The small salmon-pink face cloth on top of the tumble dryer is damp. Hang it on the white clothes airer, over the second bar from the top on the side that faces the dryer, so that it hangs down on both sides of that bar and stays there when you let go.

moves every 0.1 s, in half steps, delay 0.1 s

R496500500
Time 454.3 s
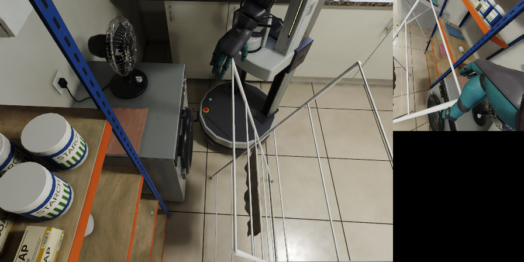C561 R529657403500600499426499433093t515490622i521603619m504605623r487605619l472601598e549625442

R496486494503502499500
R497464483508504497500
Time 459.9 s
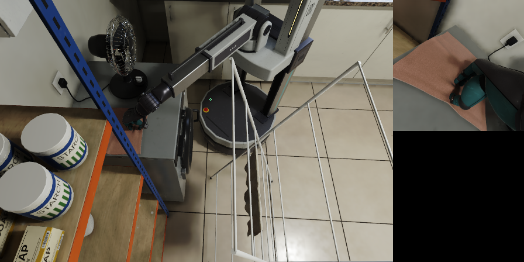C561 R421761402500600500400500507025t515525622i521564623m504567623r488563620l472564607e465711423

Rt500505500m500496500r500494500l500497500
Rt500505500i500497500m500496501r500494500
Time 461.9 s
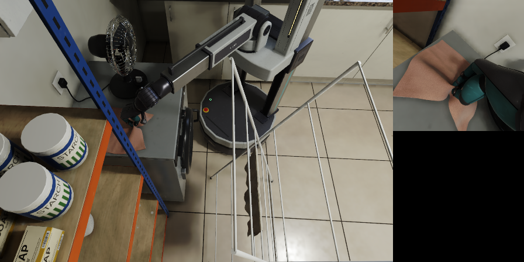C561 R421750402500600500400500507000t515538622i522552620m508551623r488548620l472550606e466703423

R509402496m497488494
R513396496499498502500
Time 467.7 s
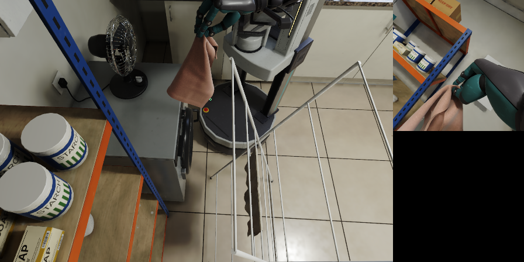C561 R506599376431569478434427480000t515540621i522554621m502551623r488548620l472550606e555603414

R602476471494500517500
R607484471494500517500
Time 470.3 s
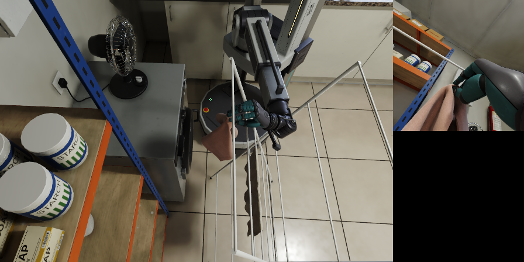C561 R527673360401505490494400505000t515541621i522554621m501551624r488548620l472550606e576699392

R516516499500498478500
R543508499503498468500
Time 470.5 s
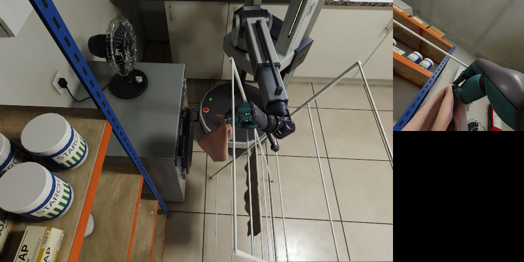C561 R527676359401510489489401505000t515541621i522554621m501551624r488548620l472550606e575700392

R562506498505498464500
R564506497505498464500
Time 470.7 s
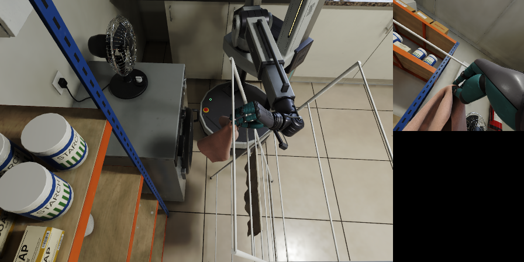C561 R532677359403522489477403504000t515541621i522554621m501551624r488548620l472550606e580697392

R560506497505498464500
R553504498504498466500
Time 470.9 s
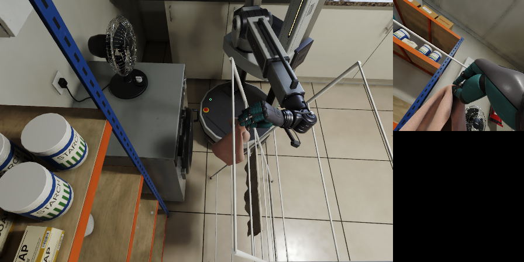C561 R540678359407534488465406502000t515541621i522554621m501551624r488548620l472550606e588692392

R539504497502498474500
R525502499502500483500
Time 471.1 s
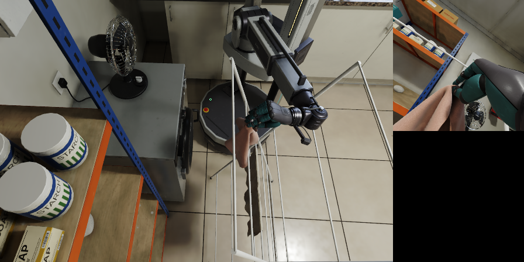C561 R546679359411545488455411501000t515541621i522554621m501551624r488548620l472550606e594687392

R512502499503500490500
hold
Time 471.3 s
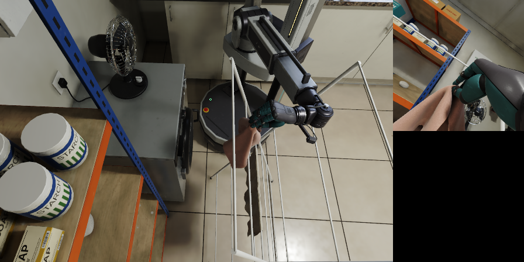C561 R548679359414549489451413500000t515541621i522554621m501551624r488548620l472550606e597684392

R497498501
hold
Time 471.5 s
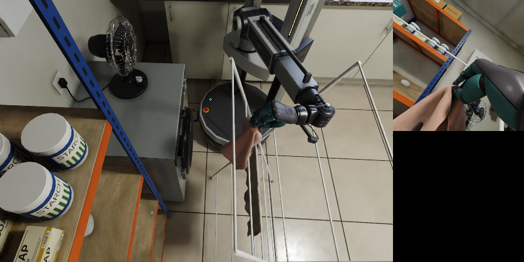C561 R548680359414550489450414499000t515541621i522554621m501551624r488548620l472550606e598683392

hold
hold
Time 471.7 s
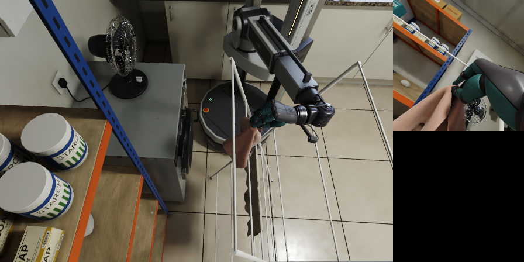C561 R548679359414550489450414499000t515541621i522554621m501551624r488548620l472550606e598683392

R496498500
hold
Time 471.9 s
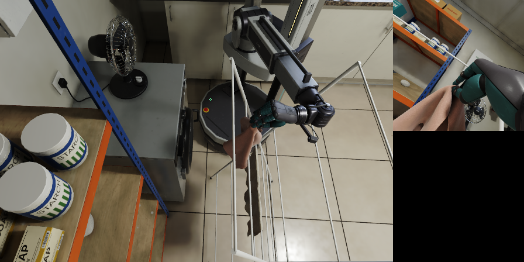C561 R548679359414550489450414499000t515541621i522554621m501551624r488548620l472550606e598683392

hold
hold
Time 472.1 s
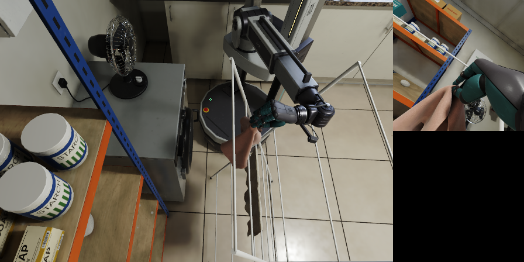C561 R548679359414550489450414499000t515541621i522554621m501551624r488548620l472550606e597683392

hold
hold
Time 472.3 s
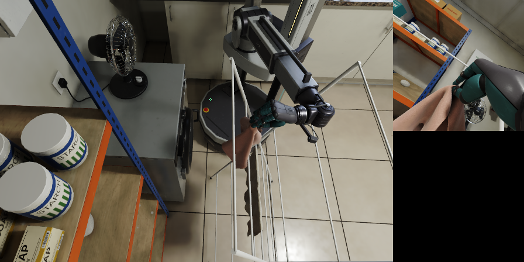C561 R548679359414550489450413499000t515541621i522554621m501551624r488548620l472550606e597683392

hold
hold
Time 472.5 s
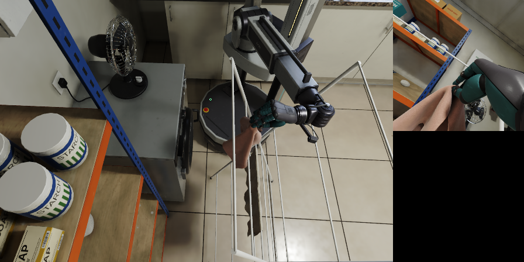C561 R548679359414550489450413499000t515541621i522554621m501551624r488548620l472550606e597683392

hold
hold
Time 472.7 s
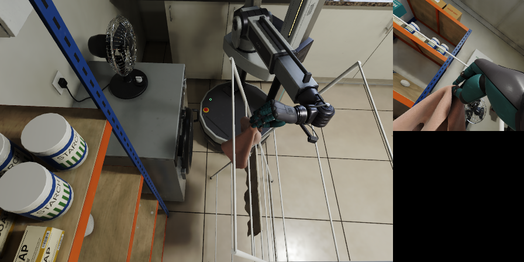C561 R548679359414550489450413499000t515541621i522554621m501551624r488548620l472550606e597683392

hold
hold
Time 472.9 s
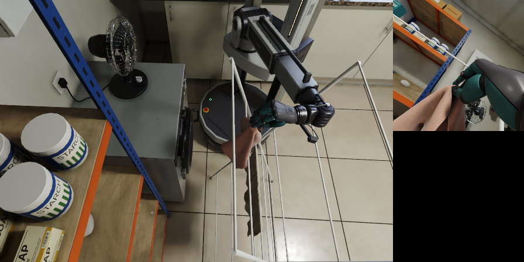C561 R548679359414550489450413499000t515541621i522554621m501551624r488548620l472550606e597683392

hold
hold
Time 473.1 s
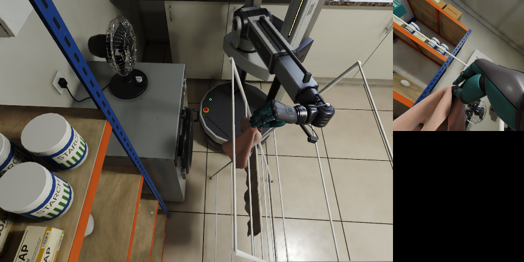C561 R548679359414550489450413499000t515541621i522554621m501551624r488548620l472550606e597683392

hold
hold
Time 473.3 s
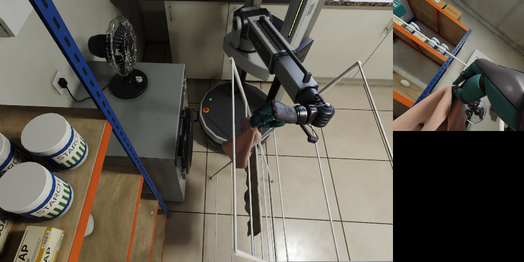C561 R548679359414550489450413499000t515541621i522554621m501551624r488548620l472550606e597683392

hold
hold
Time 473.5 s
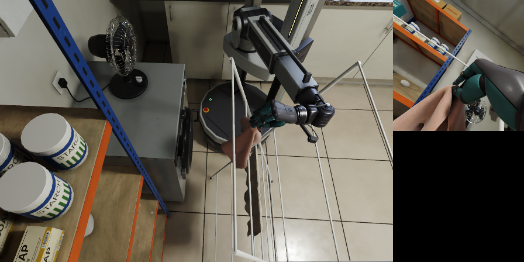C561 R548679359414550489450413499000t515541621i522554621m501551624r488548620l472550606e597683392

hold
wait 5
R496508498502498492500
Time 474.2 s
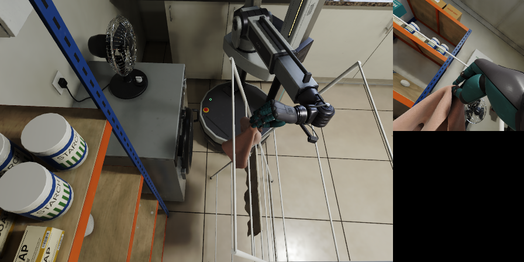C561 R548679359414550489450413499000t515541621i522554621m501551624r488548620l472550606e597683392

R498520499504498484500
R500534500505496476500
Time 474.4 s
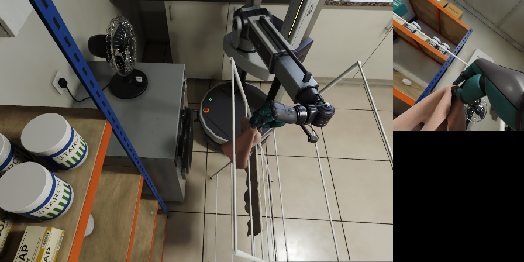C561 R548680358416553488447415498000t515541621i522554621m501551624r488548620l472550606e597683392

R503542499508496471500
R505550498511496465500
